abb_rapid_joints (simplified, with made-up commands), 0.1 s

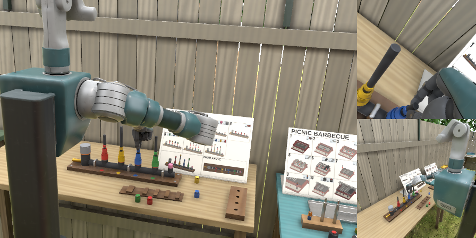R joints 59 48 -78 118 28 -74 74, 525 -98 144, 5 2 -100, 100 0 5, 0, tips 16 37 124, 17 58 125, 7 45 62, -10 43 56, -22 42 51. Torso joints 820. Base. Camera -869 -568 745, 93 20 -30, 22 -97 5
MoveAbsJ [58.5,47.7,-78.0,117.6,28.1,-74.4,73.5], v10, fine, tool0;
g_MoveTo 0.0;
Set_thumb [15.8,36.9,123.7];
Set_index [16.8,57.8,124.9];
Set_middle [6.8,45.2,62.3];
Set_ring [-10.5,43.0,56.3];
Set_little [-21.8,41.6,51.3];
Set_torso [819.8];
Set_base [0.0,0.0,0.0];

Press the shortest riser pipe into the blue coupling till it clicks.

MoveAbsJ [58.6,47.7,-77.8,117.6,28.3,-74.5,73.5], v30, fine, tool0;
Set_thumb [15.8,35.8,123.8];
Set_index [16.8,58.8,124.9];
Set_middle [6.7,45.3,62.4];
Set_ring [-10.7,43.3,56.1];
Set_little [-21.4,41.7,51.3];
Set_base [-0.1,-0.1,0.0];
